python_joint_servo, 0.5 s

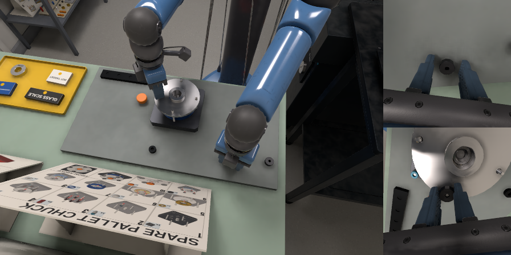R joints -5 9 96 0 -105 58, 488 -183 98, 0 0 -100, 80 60 0, 24. L joints -15 38 39 0 -77 5, 615 75 30, 0 0 -100, 17 99 0, 41. Torso joints 811. Base. Camera 853 40 659, -44 -14 -89, -29 96 -1
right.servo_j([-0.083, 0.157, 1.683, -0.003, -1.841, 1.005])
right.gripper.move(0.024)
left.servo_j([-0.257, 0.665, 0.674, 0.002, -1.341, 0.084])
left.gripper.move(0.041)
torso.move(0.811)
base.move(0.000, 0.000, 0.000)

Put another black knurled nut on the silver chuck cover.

right.servo_j([-0.082, 0.157, 1.683, -0.002, -1.841, 1.020])
right.gripper.move(0.032)
left.servo_j([-0.257, 0.669, 0.664, 0.002, -1.336, 0.083])
left.gripper.move(0.010)
